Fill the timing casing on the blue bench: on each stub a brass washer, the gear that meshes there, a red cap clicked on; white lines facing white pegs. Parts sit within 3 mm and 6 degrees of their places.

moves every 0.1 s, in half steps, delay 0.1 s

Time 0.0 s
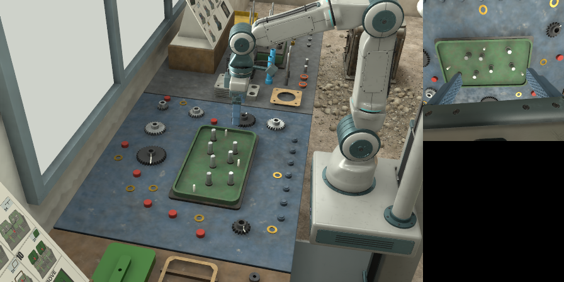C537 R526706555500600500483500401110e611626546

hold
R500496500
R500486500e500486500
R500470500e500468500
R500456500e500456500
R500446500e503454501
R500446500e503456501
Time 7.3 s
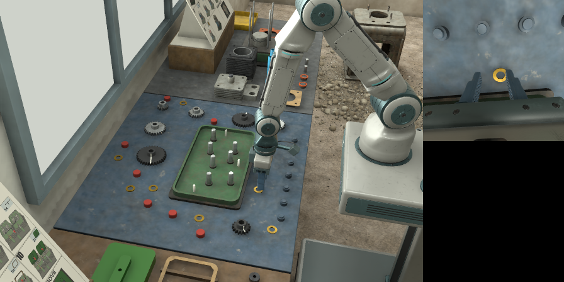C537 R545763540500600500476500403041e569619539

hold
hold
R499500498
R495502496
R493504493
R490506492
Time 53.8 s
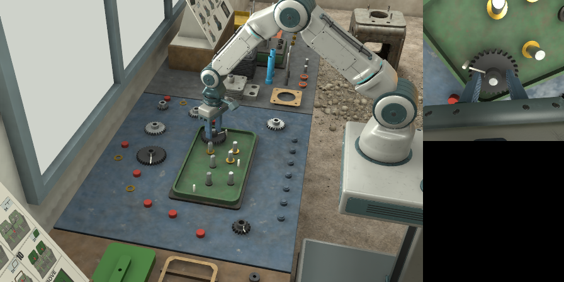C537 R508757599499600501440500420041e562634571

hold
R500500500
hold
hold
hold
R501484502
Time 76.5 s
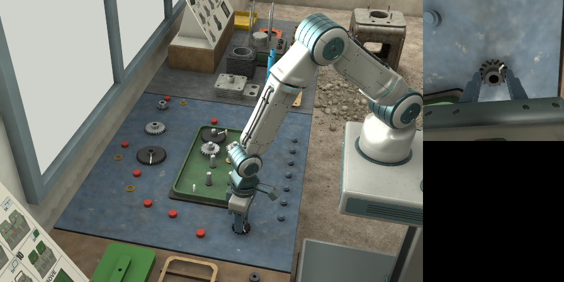C537 R527763497499600500463500407041e568627512

R500500500500500500460
hold
hold
hold
R501490502
R500474504
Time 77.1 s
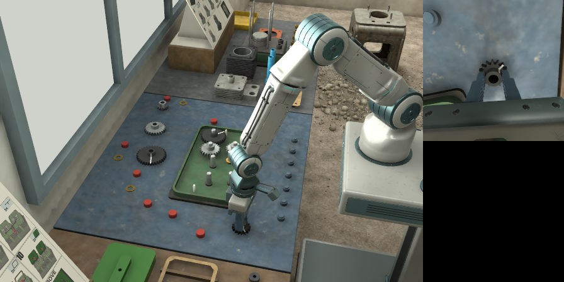C537 R527763497500600500463500407028e568627512

R498458520500498500500
R496448547500494500500
R494448574500488500500
R490452591500482500500
R491460600500478500500
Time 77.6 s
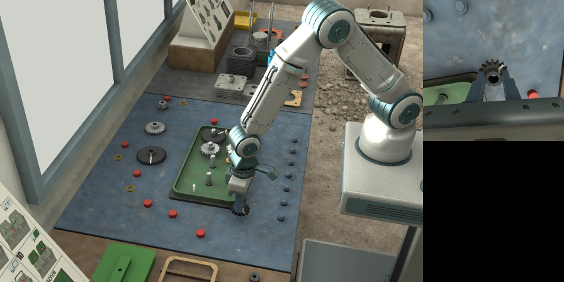C537 R526751510499600500471500404028e573619523

R490468602500476500500
R493472606500476500500
R491476607500476500500
R491478607502476499500
R491482607502476499500
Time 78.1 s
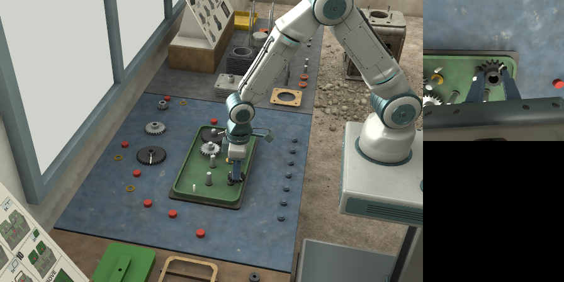C537 R524744537500600500491500400028e576614541

R491486607500478500500
R490492610500478500500
R490498602500478500500
R493506587500480500500
R495512564500484500500
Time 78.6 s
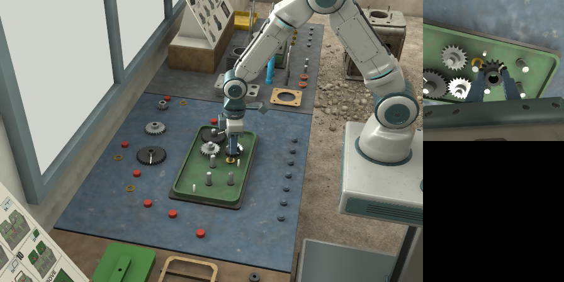C537 R522743563500600500511500401028e576615557

R496518540500488500500
R498516520
R500508507501498502500
hold
hold
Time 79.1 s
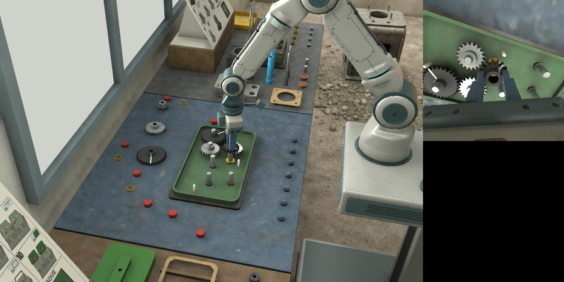C537 R522746568499600500517500401028e575617561

hold
hold
R499502498
R499506498
R500508500
R500510500
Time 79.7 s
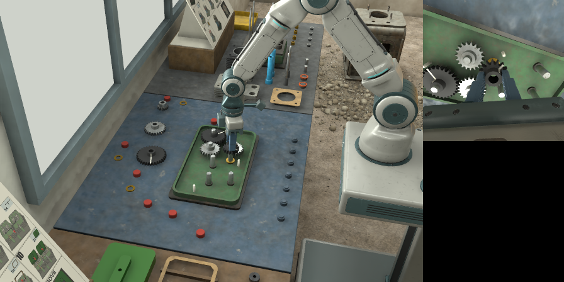C537 R522747568499600500517500401028e574617561

R500510500
R500510500
R500510500
R500512500
R500512500
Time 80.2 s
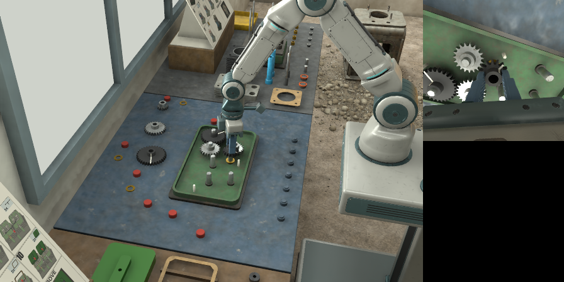C537 R522751568499600500517500401028e572619561

R500510500
R500510500
R500510500
R500512500
R500510500
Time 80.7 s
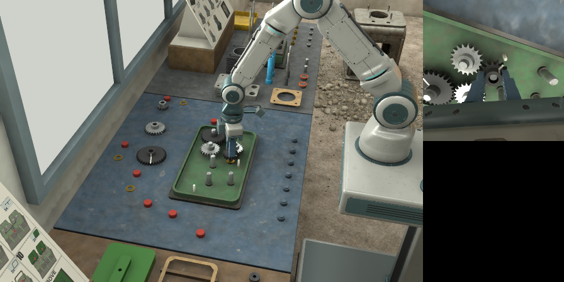C537 R522754568499600500516500401028e570621561

R500510500
R500510500
R501512502
R500512500
R500510500
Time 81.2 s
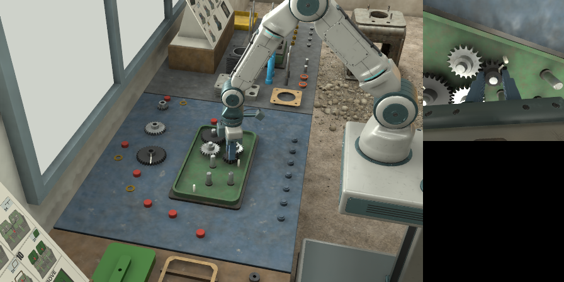C537 R522757568499600500517500401028e568623562

hold
hold
R501502502501500497515
R501502502501500497513
R500502500500500500500
hold
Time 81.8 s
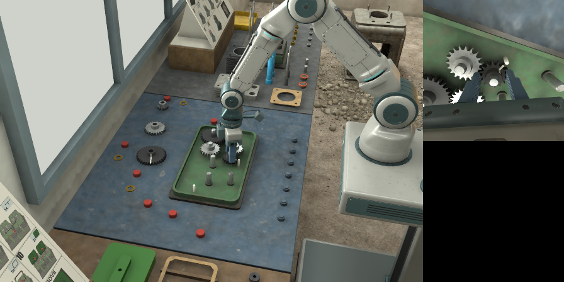C537 R522758568500600500516500401041e567624562

hold
hold
R500482500
R501462502
R498440513
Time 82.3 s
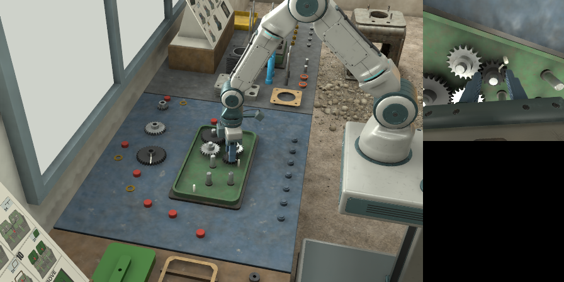C537 R522754568500600500517500401041e569621561

R495432529
R486442558
R482466584
R478490601
R477506604
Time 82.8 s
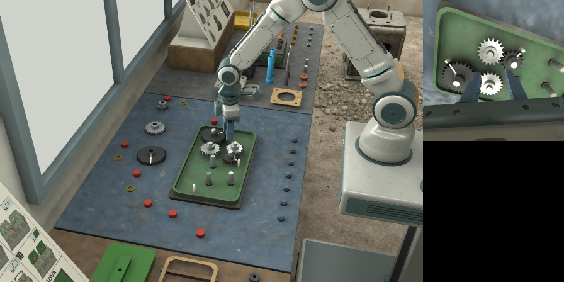C537 R519743584500600500517500401041e575618569

R476516602
R478526601
R478532601
R479534600
R478538598
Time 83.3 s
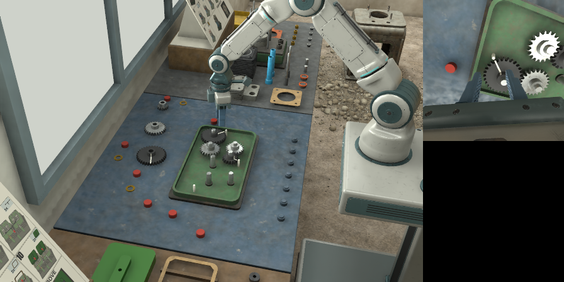C537 R513749610500600500517500401041e571630583

R479542595
R482542582
R486538565
R490532544
R494526528
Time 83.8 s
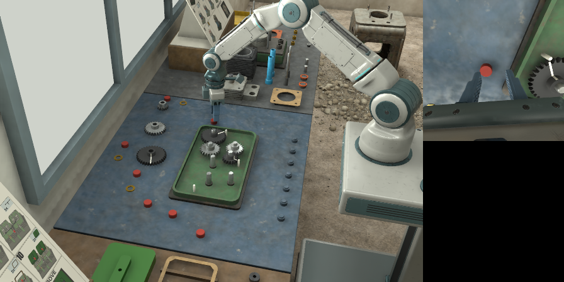C537 R510759628500600500517500401041e568644594

R498516513
hold
hold
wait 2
R500504500
R499508498
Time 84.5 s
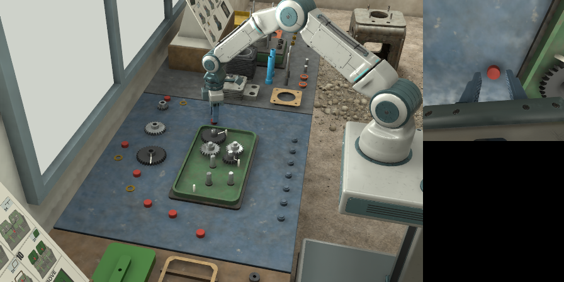C537 R509761630500600500517500401041e567646595

R500510500
R498510501
R500512500
R500512500
R500512500
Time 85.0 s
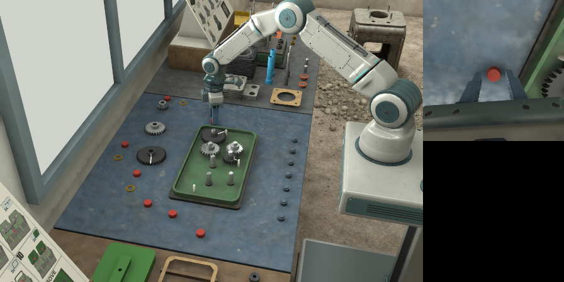C537 R509764630500600500517500401041e566648596

hold
hold
hold
R500500500501500502460
hold
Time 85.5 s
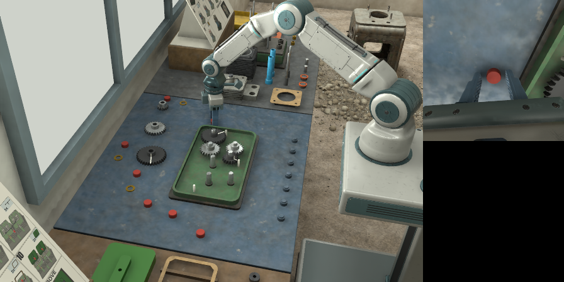C537 R509765630500600500517500401038e566648596

hold
hold
R502496499
R501484497
R500468496
R498452482
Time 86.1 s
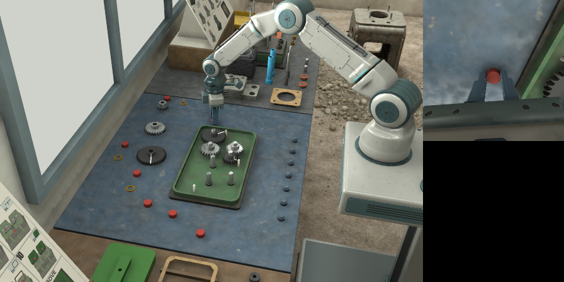C537 R509763630499600501517501401024e567646595

R498440463
R500442439
R499448423
R500460413
R499470411
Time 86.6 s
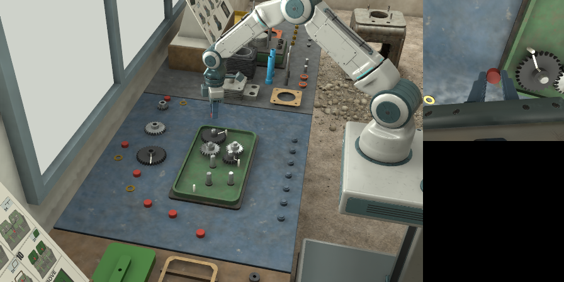C537 R509750617499600501516501401024e570633585

R501484417
R499496430
R501506452
R499512472
R500510488
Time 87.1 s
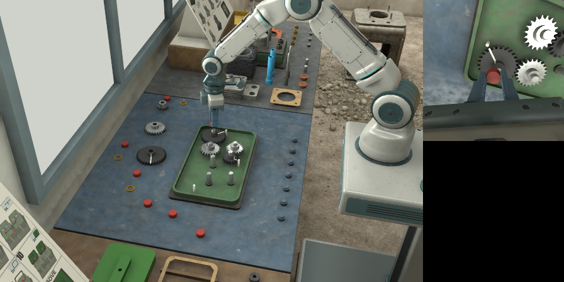C537 R508748600499600501517501401024e569629577

hold
hold
hold
R500502500
R498504501
R498508501
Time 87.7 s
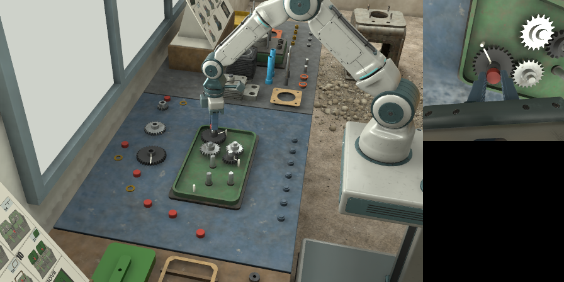C537 R508749599499600501516501401024e568629577

R500510500
R500512500
R500512500
R500512500
R500512500
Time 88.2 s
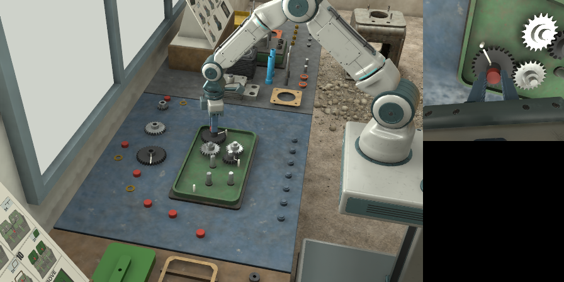C537 R508752599499600501517501401024e567631577

R500512500
R500512500
R500516500
R500514500
R500508500
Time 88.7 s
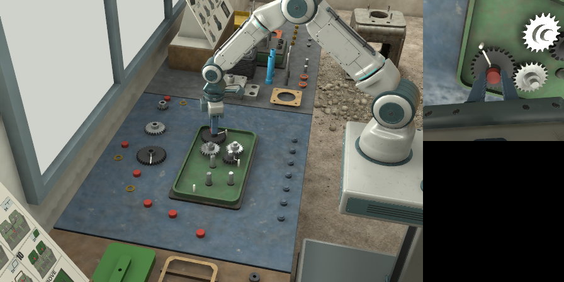C537 R508753599499600501516501401024e566631578

R500506500
hold
hold
R500500500
hold
hold
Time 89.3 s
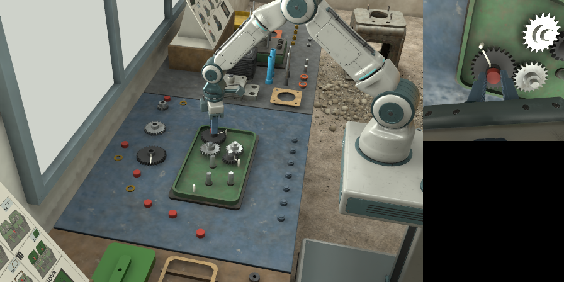C537 R508753599499600501517501401024e567631577

hold
R500500500500500500517
hold
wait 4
R499482498
R497466492
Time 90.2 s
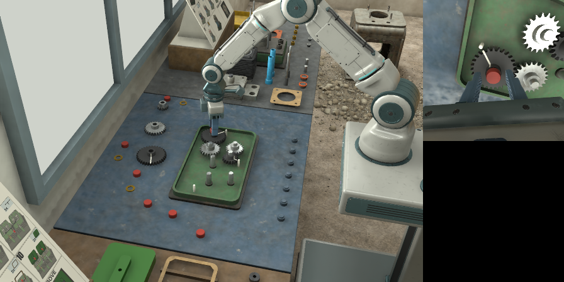C537 R508753599499600501517501401041e567631577

R489456467
R481462439499500498500
R471472415
R468484402
R466494396
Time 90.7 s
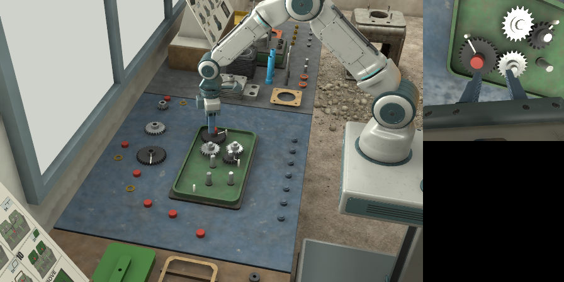C537 R504744586500600500517500401041e567626568

R466500396
R466508396
R465510397
R466514396
R466516396
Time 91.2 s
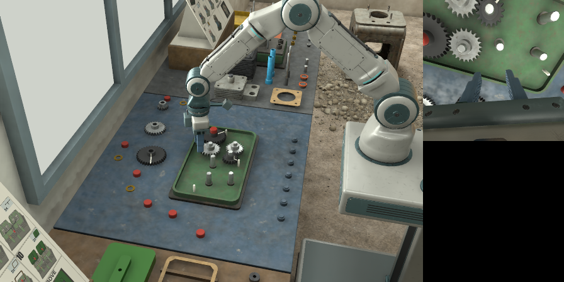C537 R494745560500600500516500401041e561629554

R467520398
R466522399
R466522399
R467524398
R468530400
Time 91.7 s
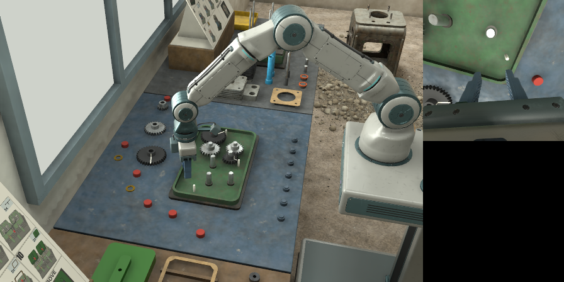C537 R486750534500600500516500401041e554638540

R469534404
R472536416
R477534432
R484530456
R490526473
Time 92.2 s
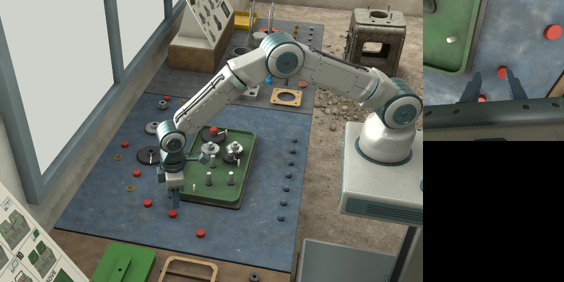C537 R478759513500600500517500401041e548650529

R495516489
hold
hold
hold
hold
hold
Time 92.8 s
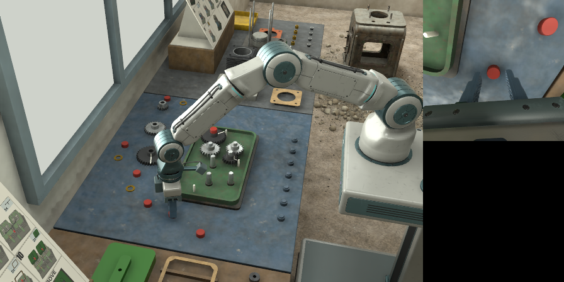C537 R477762510500600500517500401041e547652528

R501504502
R501508502
R501512502
R500512500
R500512500
R500512500
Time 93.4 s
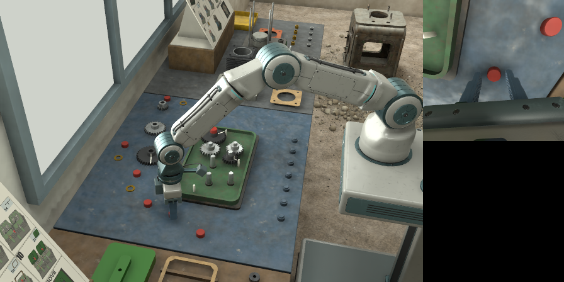C537 R477764510500600500517500401041e547653528

R500510500
R500506500
hold
hold
R500500500500500500460
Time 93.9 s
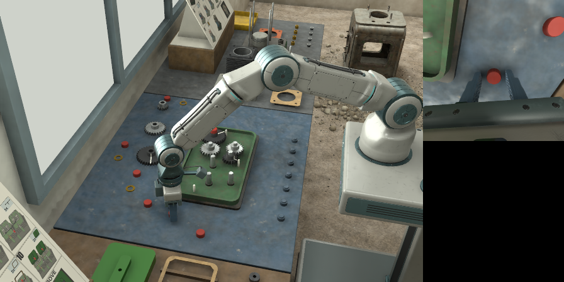C537 R477766510500600500517500401041e546654528

hold
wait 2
R501496502
R501482502
R503464505
R515448521
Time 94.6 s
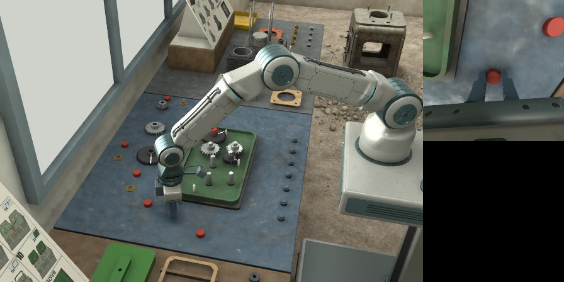C537 R477763511500600500517500401024e547652528

R532442541
R547444565
R557452577
R563462586500500500500
R565468587
